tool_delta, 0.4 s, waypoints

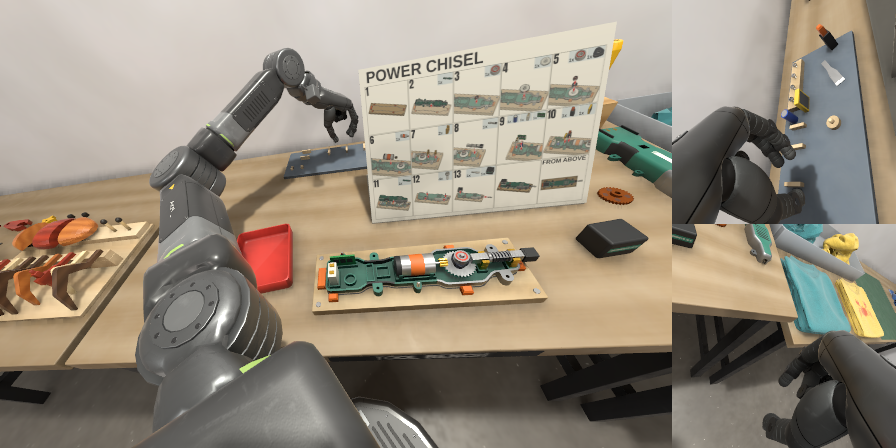R 436 223 -107, 7 100 -6, 67 0 74, 18, tips 15 24 124, 15 70 125, 6 43 74, -10 41 66, -22 39 59. L -28 290 637, 1 99 13, -90 7 -43, 30, tips 15 -25 124, 24 -69 125, 7 -69 126, -10 -40 66, -21 -39 59. Base. Head 54 39. Camera 377, -12 71 70, 99 16 0

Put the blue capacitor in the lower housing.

R499500500500500500499t499500500i500500500m500500499r500500499l500500499 L496420516500498503501t500500500i500500500m500500500r500500500l500500500 B500500500
